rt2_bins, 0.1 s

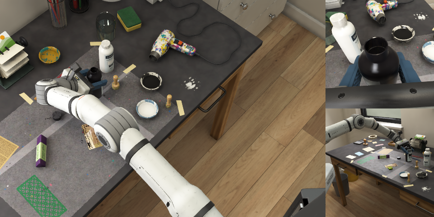R 376 -674 886, -68 -57 -46, -64 77 -1, 52. Camera 326 415 2415, -9 -53 -84, -100 7 6

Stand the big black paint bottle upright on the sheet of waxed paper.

0 128 128 120 128 128 128 148
